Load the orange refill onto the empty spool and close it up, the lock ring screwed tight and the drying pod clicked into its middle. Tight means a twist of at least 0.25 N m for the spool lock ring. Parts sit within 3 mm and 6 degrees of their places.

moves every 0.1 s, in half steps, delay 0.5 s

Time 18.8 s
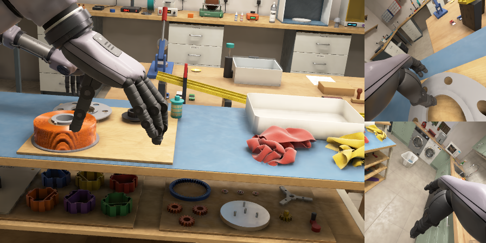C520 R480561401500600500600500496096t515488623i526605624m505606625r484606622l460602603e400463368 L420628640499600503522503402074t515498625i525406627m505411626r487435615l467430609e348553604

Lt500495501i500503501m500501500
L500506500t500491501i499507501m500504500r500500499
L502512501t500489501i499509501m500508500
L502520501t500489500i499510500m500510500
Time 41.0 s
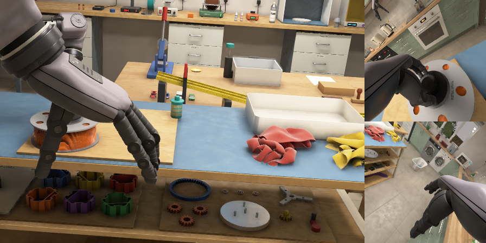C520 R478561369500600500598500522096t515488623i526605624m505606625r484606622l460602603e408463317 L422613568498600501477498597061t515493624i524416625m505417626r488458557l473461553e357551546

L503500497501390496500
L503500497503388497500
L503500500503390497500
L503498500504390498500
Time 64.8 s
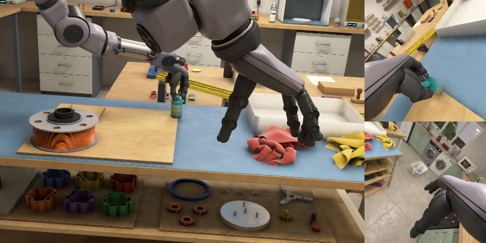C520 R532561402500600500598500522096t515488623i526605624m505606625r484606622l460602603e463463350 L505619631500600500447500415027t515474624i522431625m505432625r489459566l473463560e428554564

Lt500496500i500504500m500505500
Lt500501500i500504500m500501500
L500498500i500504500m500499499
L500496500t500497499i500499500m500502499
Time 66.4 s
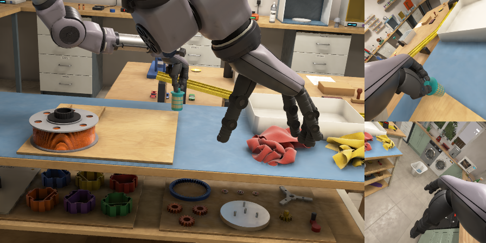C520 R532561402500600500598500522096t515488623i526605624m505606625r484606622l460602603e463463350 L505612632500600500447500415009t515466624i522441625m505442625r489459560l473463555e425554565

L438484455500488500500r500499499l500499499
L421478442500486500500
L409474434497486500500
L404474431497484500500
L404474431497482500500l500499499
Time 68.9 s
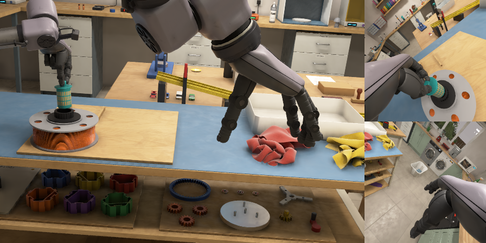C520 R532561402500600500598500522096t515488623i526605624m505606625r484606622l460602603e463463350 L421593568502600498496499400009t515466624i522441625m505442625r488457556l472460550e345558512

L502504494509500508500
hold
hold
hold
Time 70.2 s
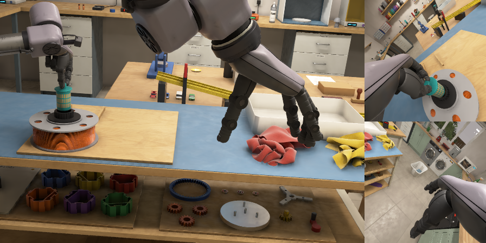C520 R532561402500600500598500522096t515488623i526605624m505606625r484606622l460602603e463463350 L421595567496600504496504400009t515466624i522441625m505442625r488457556l472460550e349559504

hold
hold
hold
L500508500
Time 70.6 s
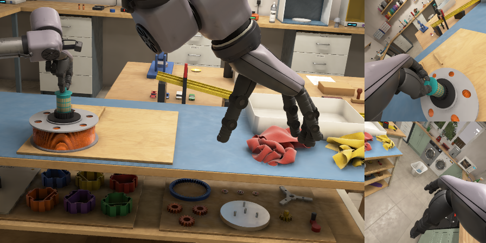C520 R532561402500600500598500522096t515488623i526605624m505606625r484606622l460602603e463463350 L421598567496600504496504400009t515466624i522441625m505442625r488457556l472460550e348559505

L500520500
L500534500
L500542500
L500540500
L500532500
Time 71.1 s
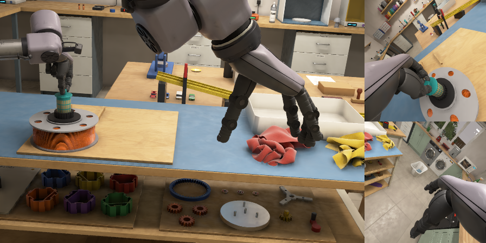C520 R532561402500600500598500522096t515488623i526605624m505606625r484606622l460602603e463463350 L421599567496600504496504400009t515466624i522441625m505442625r488457556l472460550e348559505

L500522500
L500514500
L500510500
L500508500
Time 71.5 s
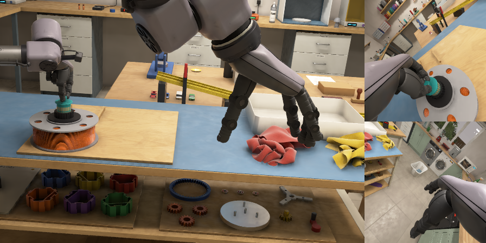C520 R532561402500600500598500522096t515488623i526605624m505606625r484606622l460602603e463463350 L421606567496600504496504400009t515466624i522441625m505443625r488457556l472460550e347559506

hold
hold
Lt501484495i500506498m500511495
Lt501488496i500504498m500509495
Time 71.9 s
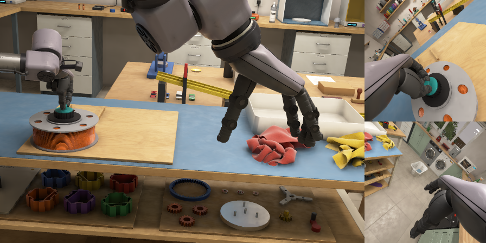C520 R532561402500600500598500522096t515488623i526605624m505606625r484606622l460602603e463463350 L421611567496600504496504400009t515466624i522441625m505443625r488457556l472460550e347559507

Lt501491498i500503499m500507497
L501502498t500493498i500502499m500506497
L501496498t500494498i500501500m500505498l500500501
L501494498t500494499m500504499r500500501
L501492498t500495499i500501500r500501502l500501502
L500490500t500496499m500504498r500501503l500501502
L500492500l500501502
Lt500497499m500504498r500501502l500501502
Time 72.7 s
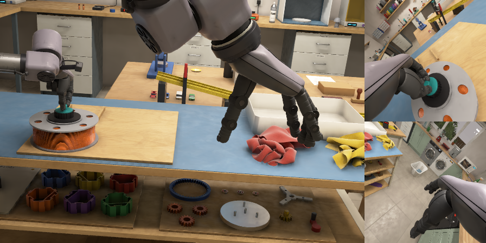C520 R532562402500600500598500522096t515488623i526605624m505606625r484606622l460602603e463463350 L421611568496600504496504400010t515467625i522440625m505442625r488457556l472460550e347559507

Lr500501502
Ll500500502
Lt500498499m500502499r500500501l500500501
L500494500t500499500i500501500m500501500r500500499l500500499
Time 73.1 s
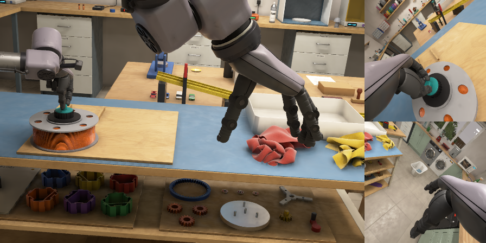C520 R532561402500600500598500522096t515488623i526605624m505606625r484606622l460602603e463463350 L421610568496600504496504400012t515467625i522439625m505441626r488458559l473461553e347559507

L500486500t500501500i500499500m500499500l500500499
L500472500
L500456500t500503500i500497500m500495500r500500501l500500501
L502444501497500500500t500506500i501494500m500492500r500500504l500501503
L502434501t500508500i501491500m500490500r500500505l500501504
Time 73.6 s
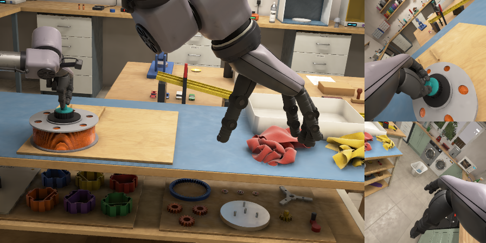C520 R532561402500600500598500522096t515488623i526605624m505606625r484606622l460602603e463463350 L421609568496600504496504400010t515467624i522440625m505442625r489459561l473461555e347559507

L500430500498500499500t500510500i501489500m500489500l500501504
L498432499t500511500i501489500m500489500r500500502
L500448500498500499500t500511500i501490500m500489500r500501502
L500466500m500493500
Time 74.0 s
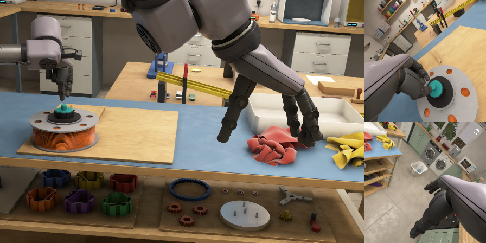C520 R532561402500600500598500522096t515488623i526605624m505606625r484606622l460602603e463463350 L421602568497600504496504400014t515468624i522438625m505440625r489459560l473462555e347559506

Li500497500r500500501
L500496500
hold
hold
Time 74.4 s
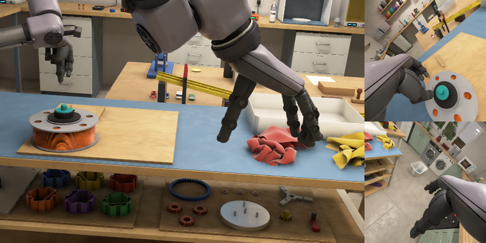C520 R532561402500600500598500522096t515488623i526605624m505606625r484606622l460602603e463463350 L421587568498600503496503400040t515480624i523425625m505426625r489460565l473463559e350560505

hold
hold
hold
hold
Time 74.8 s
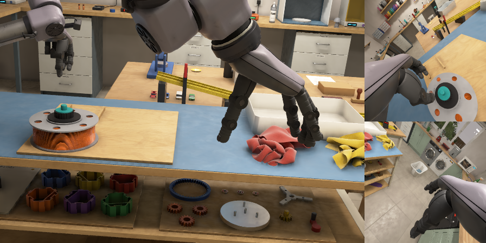C520 R532561402500600500598500522096t515488623i526605624m505606625r484606622l460602603e463463350 L421584567498600502496502400050t515486624i523421625m505421625r489460566l473463559e352561505

hold
hold
hold
hold
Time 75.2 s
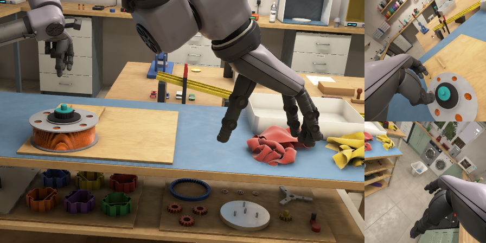C520 R532561402500600500598500522096t515488623i526605624m505606625r484606622l460602603e463463350 L421584567498600502496502400050t515486624i523421625m505421625r489460566l473463559e352561505

hold
hold
hold
hold
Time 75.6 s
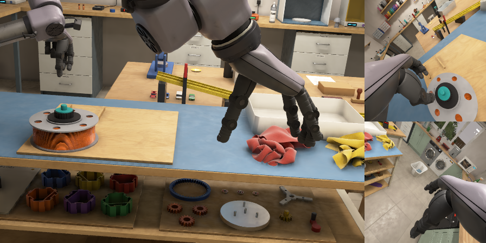C520 R532561402500600500598500522096t515488623i526605624m505606625r484606622l460602603e463463350 L421584567498600502496502400050t515486624i523421625m505421625r489460566l473463559e352561505

done
